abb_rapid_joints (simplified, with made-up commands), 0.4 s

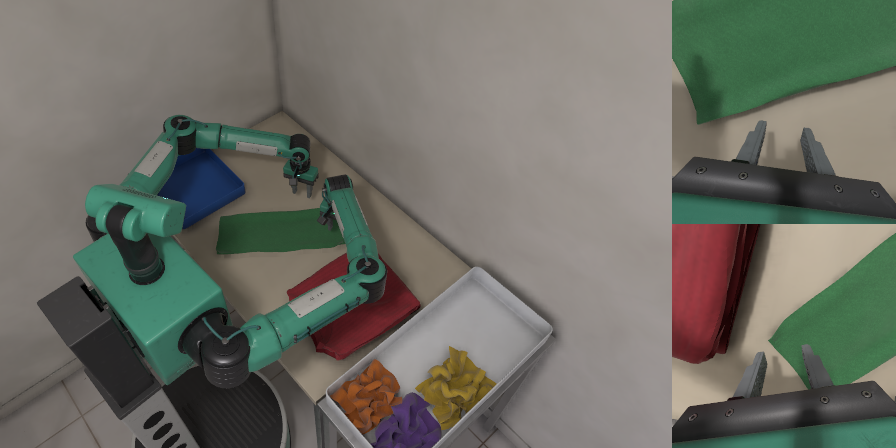R joints 83 11 -94 70 -94 82 -144, 670 6 74, 0 0 -100, -40 92 0, 46. L joints 87 33 -100 77 -88 79 68, 691 209 77, -2 -1 -100, -40 91 0, 45. Torso joints 642. Base. Camera -114 -799 1543, 43 44 -79, 72 -69 0
T_ROB_R: MoveAbsJ [83.4,10.6,-94.3,70.1,-94.4,82.2,-143.5], v10, fine, tool0;
T_ROB_R: g_MoveTo 45.6;
T_ROB_L: MoveAbsJ [87.4,32.8,-99.8,77.0,-88.5,78.6,68.0], v10, fine, tool0;
T_ROB_L: g_MoveTo 44.9;
Set_torso [641.7];
Set_base [0.0,0.0,0.0];

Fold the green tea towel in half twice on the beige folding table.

T_ROB_R: MoveAbsJ [82.8,12.5,-94.6,73.1,-96.0,79.2,-152.4], v30, fine, tool0;
T_ROB_R: g_MoveTo 37.6;
T_ROB_L: MoveAbsJ [85.6,23.8,-98.5,66.2,-86.4,79.0,78.5], v200, fine, tool0;
T_ROB_L: g_MoveTo 37.9;
Set_base [0.1,-0.1,0.0];
